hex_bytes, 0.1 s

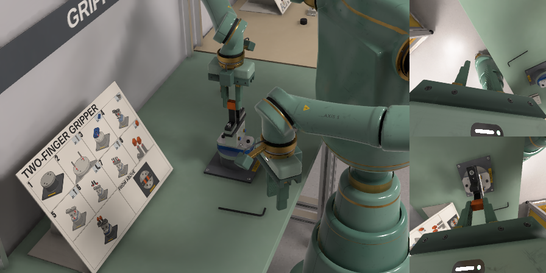R 24 862 1356, -1 100 -1, 92 0 -38, 24. L 100 828 940, -1 100 0, -35 0 94, 34. Base. Camera 1923, -3 58 81, 100 6 0

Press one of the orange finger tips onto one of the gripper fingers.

7FE800817800800800FFF800800800800800800AFB800800800
